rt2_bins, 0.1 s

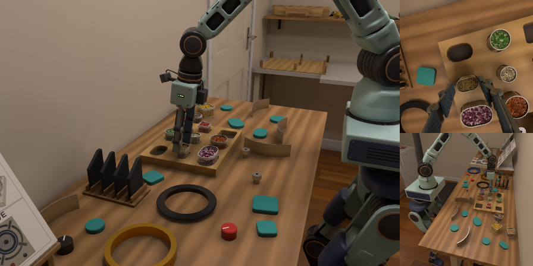R 522 195 73, 12 0 -99, 2 -100 0, 56. Base. Camera 149 1008 496, 33 -85 -41, -93 -37 0

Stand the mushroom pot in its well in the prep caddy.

0 129 123 136 128 130 126 151 128 128 128
